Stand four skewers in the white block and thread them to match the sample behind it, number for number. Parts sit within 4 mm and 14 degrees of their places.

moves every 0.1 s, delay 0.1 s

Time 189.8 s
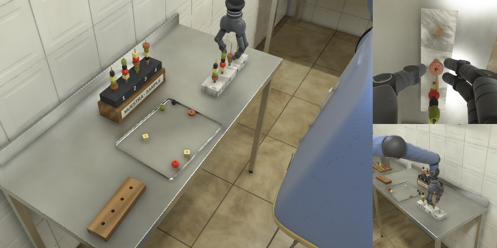C545 R550739604500600500586500450030t500473676i515526678m485526678e646606581

R499450494
R491456478500496499500e500483498
R484468462500492499500e489486500
R479481452499488499500e484489501
R478489448499485499500
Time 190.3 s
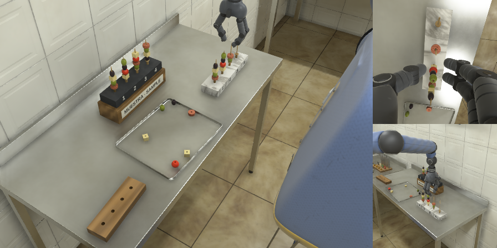C545 R547718597499600501589501454030t500473676i515526678m485526678e649599579

R479498447499484499500
R479502447500484500500
R479507447499484500500e471497502
R478508447499483500500
R479510448499484500500
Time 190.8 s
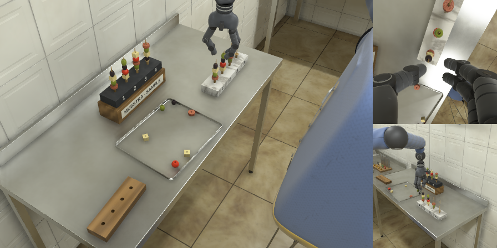C545 R536718570500600501598500481030t500473676i515526678m485526678e637596580

R479512448499484500500
R480512449499484500500e464502500
R480513449500484501500e461501498
R480513449500484501500e460502497
R480514449499484500500e458505496
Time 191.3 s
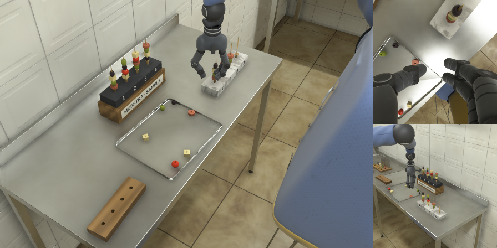C545 R525725543500600501599500511030t500473676i515526678m485526678e616595580

R479514450499484500500e455508494
R480515450499484500500e454509492
R480515449500484500500e452510490
R480515449500483501500e451511487
R480515449500484501500e451511485
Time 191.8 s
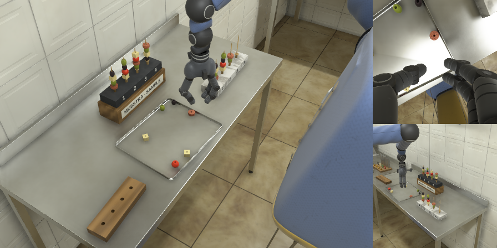C545 R514733517501600501592499539030t500473676i515526678m485526678e589598575

R479515450499484501500e451512482
R479515449499484500500
R480515450500484500500
R480515450500484500500
R480515450499484501500e455514474
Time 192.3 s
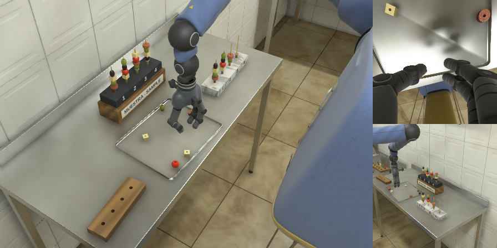C545 R503742491500600501576499565030t500473676i515526678m485526678e561604564

R482513455499484501500
R485511462500484501500
R489507472500486500500
R493504481500489500500
R497502490
